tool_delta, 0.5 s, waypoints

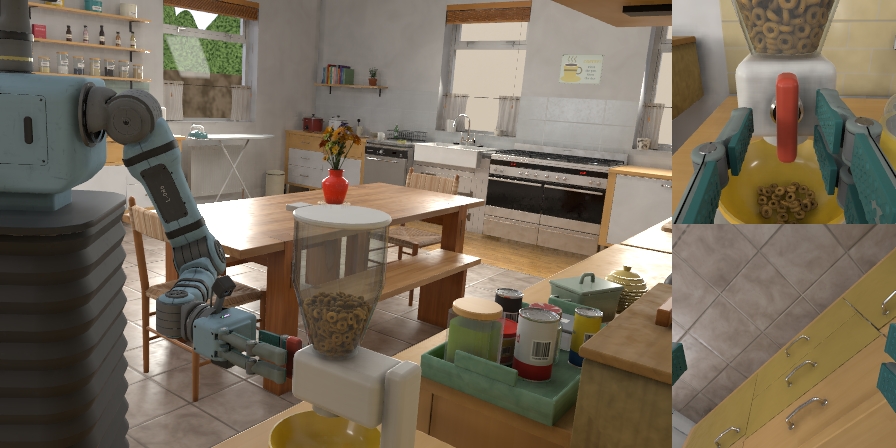R -747 292 578, 0 100 0, 100 0 8, 120. L -46 353 769, 81 0 -59, -59 0 -81, 42. Camera 518, 1 21 98, 100 -6 0

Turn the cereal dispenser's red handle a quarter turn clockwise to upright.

R500500500 L500501446500500500519
